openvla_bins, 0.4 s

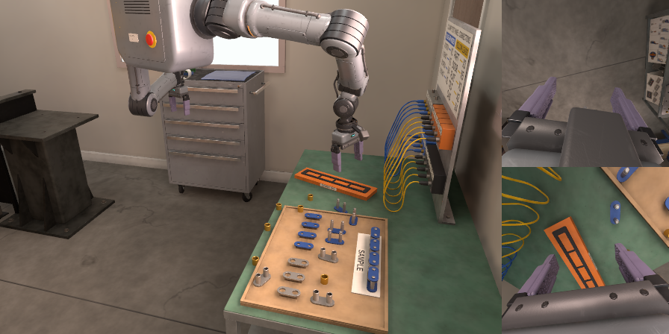R 334 -17 1358, 15 87 47, -81 38 -45, 94. L -347 -277 1938, 3 91 41, 73 26 -63, 94. Base. Camera 1539, -2 -91 -41

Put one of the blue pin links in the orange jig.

111 143 83 117 130 151 255 128 128 128 128 128 128 255 128 128 128
